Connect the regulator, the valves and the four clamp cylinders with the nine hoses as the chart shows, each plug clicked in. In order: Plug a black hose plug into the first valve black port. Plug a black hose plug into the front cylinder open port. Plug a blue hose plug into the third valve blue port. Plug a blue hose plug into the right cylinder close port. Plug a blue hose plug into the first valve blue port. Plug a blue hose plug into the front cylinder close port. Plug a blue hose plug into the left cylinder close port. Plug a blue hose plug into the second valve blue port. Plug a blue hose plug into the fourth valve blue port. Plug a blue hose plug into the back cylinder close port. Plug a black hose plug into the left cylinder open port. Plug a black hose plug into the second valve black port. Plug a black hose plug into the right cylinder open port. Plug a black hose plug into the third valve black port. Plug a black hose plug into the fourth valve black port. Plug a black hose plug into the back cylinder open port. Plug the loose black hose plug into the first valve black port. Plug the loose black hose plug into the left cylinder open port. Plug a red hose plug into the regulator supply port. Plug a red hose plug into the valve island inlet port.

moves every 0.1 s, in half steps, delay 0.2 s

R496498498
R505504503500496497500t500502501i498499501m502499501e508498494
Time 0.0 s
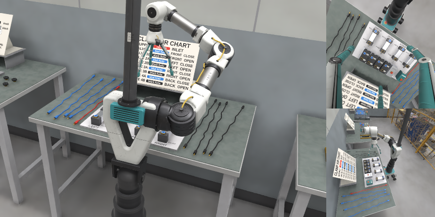C529 R497655623500600500405500531175t500404700i583548700m417548700e571620592

R520510512502490493500t500510503i488493504m512493504e516488485
R544522526506480488500t500502500i498499500m502499500e528474467
R567532536509472482500t500504498i497498498m503498498e538460451
R584540543511466478500t500507498i496498497m504498497e543454439
R595540547512464477500t500510499i492496499m508496499e541450433
R597540547512462477500t500512500i490494500m510494500e536448433
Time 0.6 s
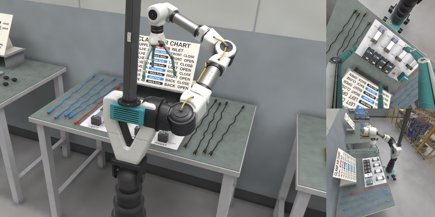C529 R504658626505600502403505522167t500409700i578545701m422545701e575616588

R596540549512462477500i495497500m505497500e533464442
R594540550511462476500t500510502i488493502m512493502e536486458
R593544548511462476500t500502500i498499500m502499500
R596546549513462474500t500505499i496497499m504497499
R596546549513460474500t500509499i494497499m506497499
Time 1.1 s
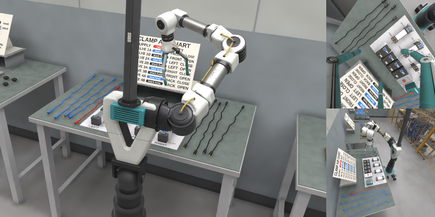C529 R524666637519597514402520497135t500426700i564537700m436537700e582607576

R597544547513460474500t500511500i491495500m509495500
R596542549511462476500t500513500i489494500m511494500
R596544549511462476500t500512500i490494500m510494500
R596544549512462477500t500512500i490494500m510494500
R575536539511468481500t500512500i490494500m510494500
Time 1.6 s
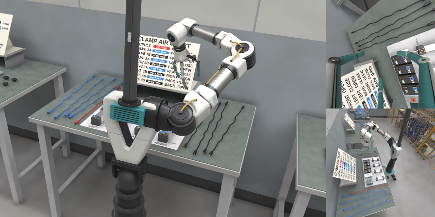C529 R546676649530591528411537472108t500441700i553531700m447531700e592613571

R544520523507482487500t500503500i496497500m504497500
Rt500513498i483490498m517490498
Rt500502500i497498500m503498500
Rt500509499i490495499m510495499
Rt500496501i505503501m495503501
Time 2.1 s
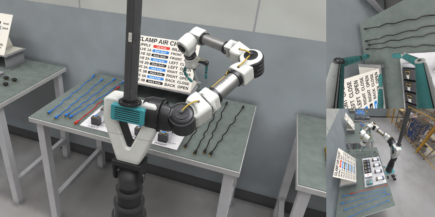C529 R560682657534586539423549459074t500457699i538521699m462521699e599618566

R499498498
hold
R497496497
hold
hold
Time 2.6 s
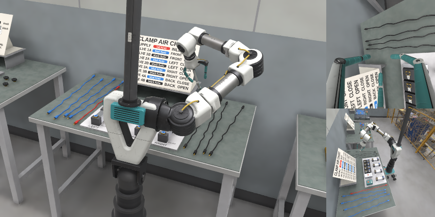C529 R560682657534585539423550460072t500457699i537521700m463521700e599618566

R496496498
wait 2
R507510512502494499500t500501500i498499500m502499500
R520526528503490495500t500503500e509514498
R536548548504482489500t500504499i495497499m505497499
R550562565507478484500t500512498i486492497m514492497
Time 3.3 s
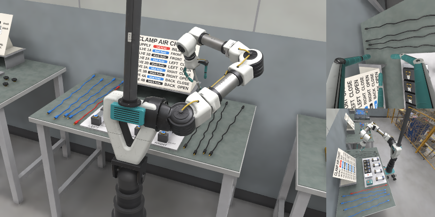C529 R560683658534585540424550459071t500458700i536521700m464521700e599618566

R556570576509474482500t500504500i497498500m503498500
R560572580509472482500t500505500i494497500m506497500
R557572583509472482500t500513498i485491497m515491497
R553572581509472482500t500503501i497499501m503499501e511548514
R551574579511472481500t500499501i501500501m499500501e509544514
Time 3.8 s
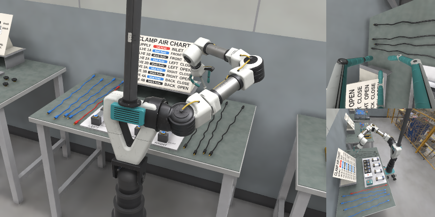C529 R571696672535579549437559450049t500468699i526515699m474515699e601625568

R553574578511472481500t500498501i504503502m496503502
R554574577511472481500t500503500i496498500m504498500
R556574578509472482500t500509498i488493497m512493497
R557574580509472482500t500502501i498499501m502499501
R557572577509472482500t500501500i499499500m501499500
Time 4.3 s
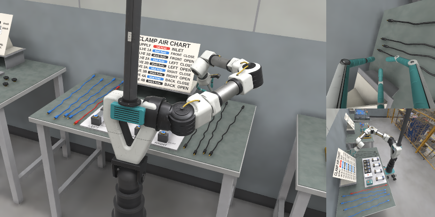C529 R583711690534572561456569443036t500474699i520512699m480512699e602634572

R550562568509476485500t500509498i490494497m510494497
R540548553508480488500t500500501i500500501m500500501e495538517
R524526532t500505499i495497499m505497499
Rt500497502i508504503m492504503
hold
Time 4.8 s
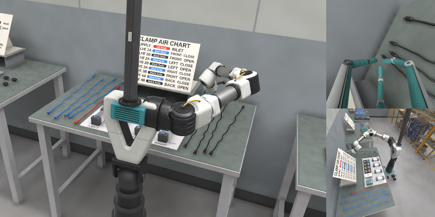C529 R594724705530565569474576440020t500480699i513507698m487507698e602645576

hold
Rm498501500
hold
R498502501
R502508506
R507518518
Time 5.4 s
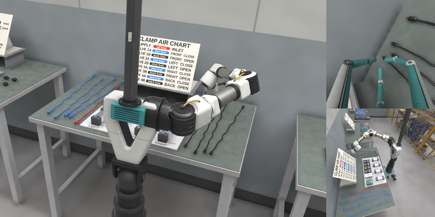C529 R595725706530564571475577441029t500479700i518510700m482510700e602646576

R511528527502498499500
R512532531
R511534527
R508528522
R503524513500500500500
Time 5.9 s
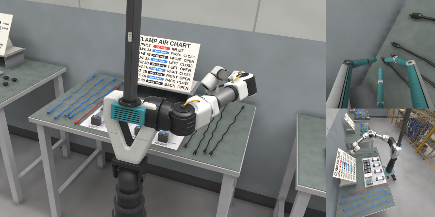C529 R597730711529564571476577441029t500479700i518510700m482510700e600649579

R501518507
R498514501
R499510498
hold
hold
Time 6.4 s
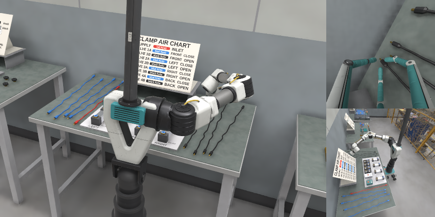C529 R598735713529564571476577441029t500479700i518510700m482510700e598653582

Ri500501500
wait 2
R499500498i500502500
R500502497
R502506496i501503500
R503508495i501503500
Ri502504500
Ri503506501
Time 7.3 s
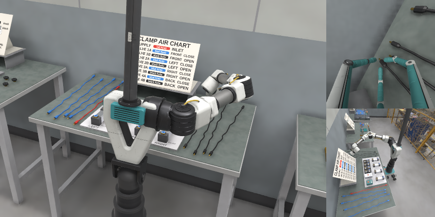C529 R598736713529564571476577441028t500479700i517508699m482510700e598654582

Ri504507502
Ri505508502
Ri506509503
hold
R502504499498500501500i507510503
R500504500493500503500
R500502500488500504500i507511503
R498502501487500506500
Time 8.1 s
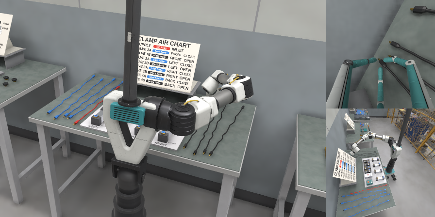C529 R598736713529564571476577440027t500479700i516507699m482510700e598654582

R498502501485500507500i507511502
R500502500485500507500i507511502
R498502501488500507500i507511502
R499502498
R497502497497500503500
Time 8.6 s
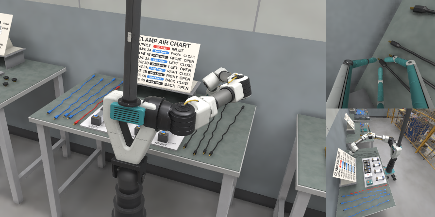C529 R598736713527572564473570434029t500479700i518510700m482510700e596654584

Ri504506501
Ri503505501
hold
Rt500503500i499500500m502499500
R500498497t500504499i496497498m504498499
R499496498t500509497i488491496m511494496
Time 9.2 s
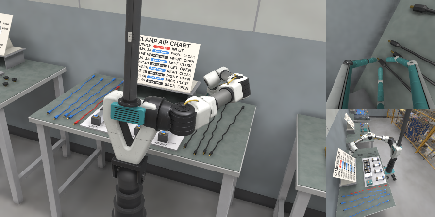C529 R598737713526574562472567431032t500479700i521514700m482510700e595655585

R499494498t500515495i480487493m518490493
Rt500512496
Rt500492503i506505503m492506504
Ri508508504m490509504
Ri509508504m489509504
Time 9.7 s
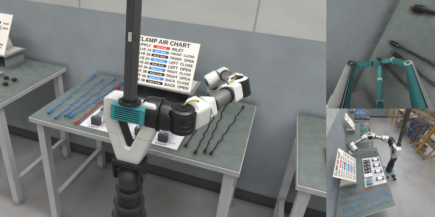C529 R598737713526574562472567431004t500494695i510503696m491502696e595655584

Ri503502501m497502501
Ri499499500m501499500
Ri498498499m503498499
hold
hold
R496496498
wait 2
R499500498
R500502500
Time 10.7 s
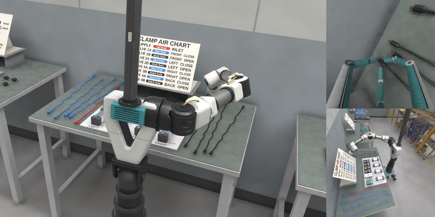C529 R598736713526574562472567431024t500482700i516509700m484509699e595655584

R500504500
R499504498
hold
hold
hold
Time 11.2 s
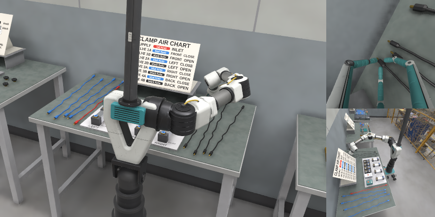C529 R598738714525574562472567431024t500482700i516509700m484509699e595655585

Rt500502500i498499500m502499500
R499498498t500504499i495497499m505497499
Rt500510497i488493496m512493496
R497498500t500518494i478488491m522488491
Rt500501501i502502501m498502501
Rt500498501i493499498m506499498
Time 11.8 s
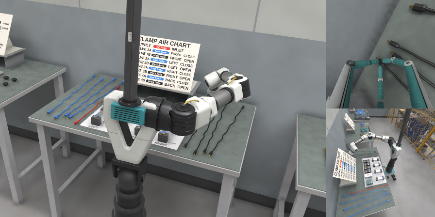C529 R599738714526574562472567431013t500487698i512506698m488506698e595656585

Rt500508497i479491492m520491492
Rt500521490i468483484m532483484
Rt500521491i467484483m534483483
Rt500519492i467485483m533484483
hold
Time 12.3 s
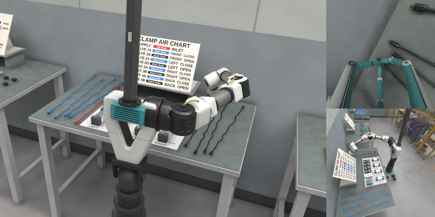C529 R599738714526574562472567431000t500498694i509500697m491501697e595656585

hold
Rt500512495i471488486m528488486
R499498498t500501500i485496494m515496494
Rt500487505i502506501m498506501
Rt500482505i508510502m492509502
R497498497503500497500t500485504i509511503m491511503e498498501
R496498495506500498500i509509502m491509502e502494499
R495496497509500495500i503503501m497503501
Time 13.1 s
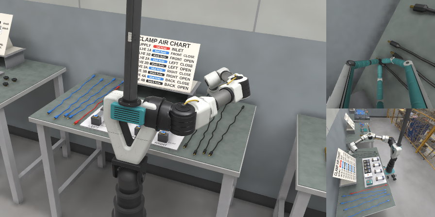C529 R599738714526574562472567431018t500484699i513507699m486506698e595656585

R495498494510502497500i502501500
R496498495509502495500
R498498494507502497500
R499498496506500498500
Ri500501500m501499500
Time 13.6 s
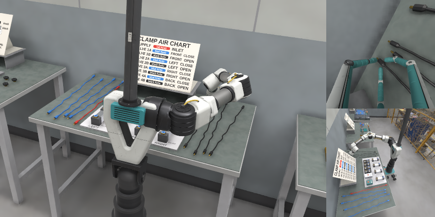C529 R598737713528570566473572436027t500481699i518510699m482511700e596653584

Ri500501501
hold
hold
hold
Ri501502500
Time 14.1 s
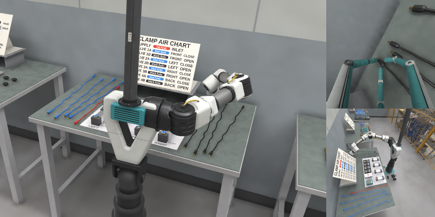C529 R599737713528568567474573437026t500481699i517509700m483510700e596653583

hold
R497498500
R500496503i501502500
R499498506
hold
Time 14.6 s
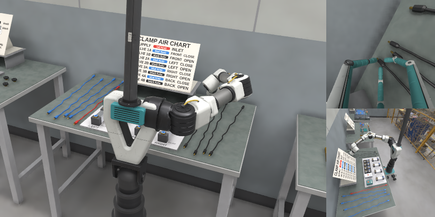C529 R599737713528568567474573437026t500481699i517510700m483510700e596653583

R498500501
R497500497
Ri501500500
Ri501500500
Ri500501500
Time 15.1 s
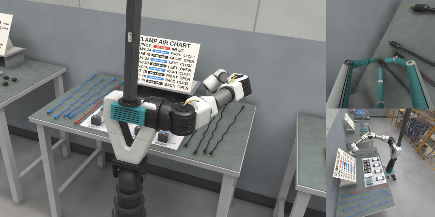C529 R599737714528568568474573437026t500481699i517510699m483510700e596654584

Rt500502500i498500500m502499500
Rt500503499i496498499m505498499
Rt500509497i489494497m512494496
Rt500514495i483491494m517490493
Rt500499501i503502501m498502501
Rt500495502i499501500m502501500
Rt500499501i493498498m508498498
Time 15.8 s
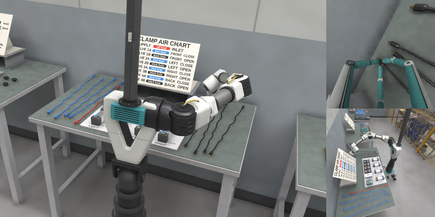C529 R599738714528568568474573437012t500488697i512506698m489505698e596654584

Rt500505498i490495497m510495497
Rt500507498i487494496m512494496
Rt500511496i480491492m520491492
Rt500510496i479491491m521491491
Rt500507497i481492492m520493492
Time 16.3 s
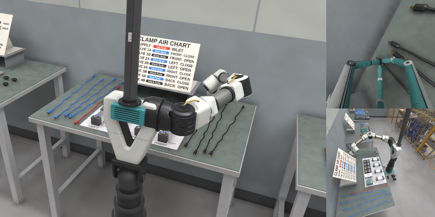C529 R599738714528568568474573437009t500491697i512504698m489503698e596654584

Rt500504498i483494493m517494493
Rt500503499
Rm517495493
Rt500504499i481494492m519494492
hold
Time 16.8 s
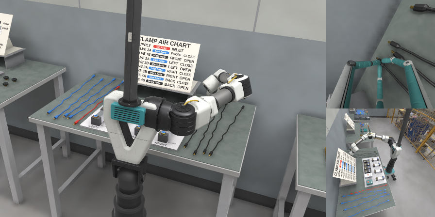C529 R599738714528568568474573437007t500493696i511504698m490503698e596654584

R496494498
R496490498m520495492
R495486497
R496480495i481495493
R497476493
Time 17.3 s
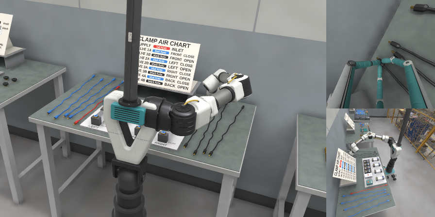C529 R599737714528568568474573437007t500493696i511504698m490503698e596653584

R496470488m520496492
R493464485t500503499
R491458486
R491462489i481496493
hold
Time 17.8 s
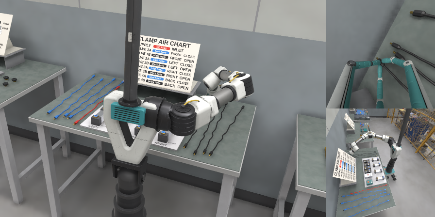C529 R598732712528568568474573437007t500493696i511504698m490503698e597651582

hold
Ri480496493
Rm520496492
Rt500502500
R496492495i480496492m520497492
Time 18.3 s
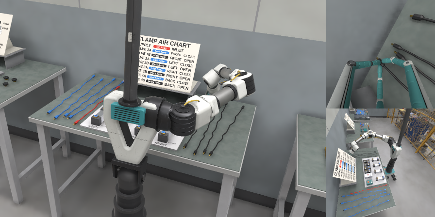C529 R598729712528568568474573437007t500493696i511504698m490503698e598649581

R493478488497504505500
R487456474492508512500t500501500i482497493m518498493
R482428458485514520500t500499500i483497494m517498494
R476408442480518526500i484498494
R472394430475520530500m516499494e513450469
